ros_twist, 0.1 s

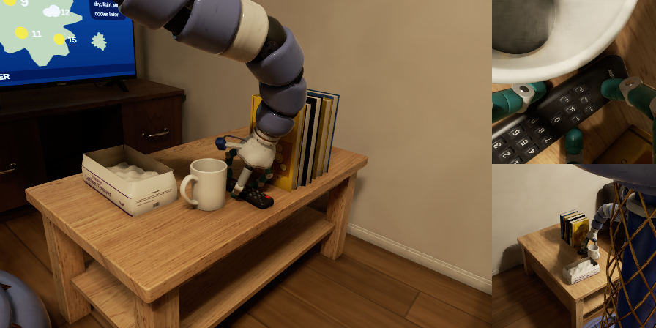R 677 -278 24, 1 44 -90, 88 43 22, 57, tips 0 -37 146, 31 18 146, -31 18 146. Camera 79 -783 401, 72 58 -38, 65 -76 5

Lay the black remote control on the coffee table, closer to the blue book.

twist: {linear: {x: -0.006, y: -0.013, z: -0.012}, angular: {x: 0.00, y: 0.00, z: 0.00}}
gripper: {position: 0.051}
thumb: {thumb_x: 0.000, thumb_y: 0.016, thumb_z: 0.003}
index: {index_x: 0.006, index_y: -0.003, index_z: 0.011}
middle: {middle_x: -0.003, middle_y: -0.003, middle_z: 0.011}
